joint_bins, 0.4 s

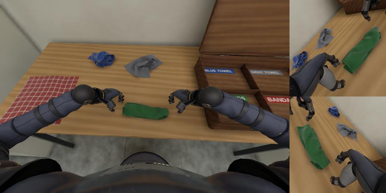R joints 28 56 -52 132 38 -68 43, 400 -158 77, -11 5 -99, 91 40 -8, 51, tips 15 14 124, 24 79 125, 7 80 125, -10 40 66, -21 39 60. L joints 27 52 -50 128 39 -68 36, 412 147 68, -11 -5 -99, -89 46 8, 50, tips 15 -14 124, 24 -79 126, 6 -79 125, -10 -40 66, -21 -39 60. Torso joints 724. Base. Head 0 58. Camera 119 0 621, 53 0 -85, 0 -100 0

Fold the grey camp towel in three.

136 146 127 129 155 154 77 133 128 128 128 128 128 128 128 128 128 128 128 128 128 128 128 134 149 126 125 162 159 68 133 128 128 128 128 128 128 128 128 128 128 128 128 128 128 128 128 128 128 128 128 128
